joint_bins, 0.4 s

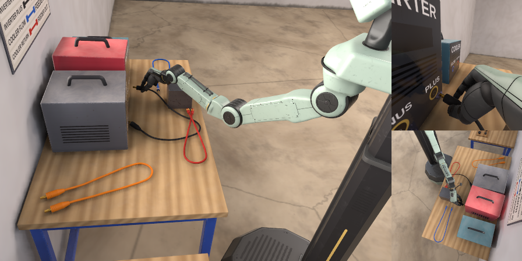R joints 10 49 54 -10 -47 53, 948 -141 863, 52 25 -82, 62 -76 16, 8, tips 21 38 149, 21 75 150, 8 54 75, -14 52 67. Torso joints 507. Base. Camera 41 995 1725, 36 -70 -61, -85 -51 8

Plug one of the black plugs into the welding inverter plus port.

132 132 120 142 133 105 0 128 128 128 128 128 128 128 128 128 128 128 128 128 128 128 128
